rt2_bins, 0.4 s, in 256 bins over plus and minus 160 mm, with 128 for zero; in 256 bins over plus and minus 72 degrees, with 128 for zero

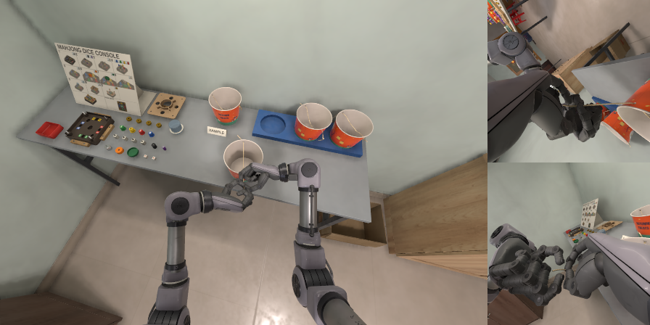R 445 6 998, -56 70 -44, 73 67 12, 0, tips 15 42 109, 21 49 110, 5 44 64, -12 42 57, -28 39 52. L 441 -13 1023, 77 -62 -15, 62 69 37, 4, tips 16 -33 109, 22 -60 110, 5 -43 74, -11 -40 66, -27 -38 59. Base. Head 0 62. Camera 224 0 1596, 47 0 -88, 0 -100 0

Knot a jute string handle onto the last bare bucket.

0 129 126 129 125 131 123 255 128 128 128 128 128 128 128 128 128 128 128 128 128 128 128 117 145 130 134 112 121 245 128 128 128 128 128 128 128 128 128 128 128 128 128 128 128 128 128 128 128 128
